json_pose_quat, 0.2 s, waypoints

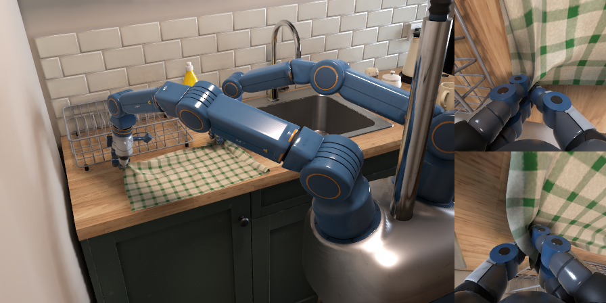R 621 215 956, 34 20 -92, -41 91 5, 0, tips 0 -6 117, 18 8 119, -17 8 120. L 588 559 959, 21 15 -97, -98 5 -21, 0, tips 0 7 117, 17 -9 120, -18 -5 118. Camera -603 672 1604, 81 -33 -48, -39 -92 -5
{"right": {"position": [0.621, 0.215, 0.956], "rotation": [0.189, -0.200, 0.959, 0.063], "gripper": 0.000, "thumb": [0.000, -0.006, 0.117], "index": [0.018, 0.008, 0.119], "middle": [-0.017, 0.008, 0.120]}, "left": {"position": [0.588, 0.559, 0.959], "rotation": [0.129, -0.689, 0.713, -0.020], "gripper": 0.000, "thumb": [0.000, 0.007, 0.117], "index": [0.017, -0.009, 0.120], "middle": [-0.018, -0.005, 0.118]}}

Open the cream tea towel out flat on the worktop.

{"right": {"position": [0.629, 0.214, 0.949], "rotation": [0.206, -0.185, 0.960, 0.052], "thumb": [0.000, 0.011, 0.104], "index": [0.015, -0.005, 0.112], "middle": [-0.015, -0.005, 0.112]}, "left": {"position": [0.596, 0.559, 0.955], "rotation": [0.140, -0.688, 0.712, -0.023], "thumb": [0.000, -0.010, 0.104], "index": [0.015, 0.007, 0.111], "middle": [-0.016, 0.006, 0.111]}}
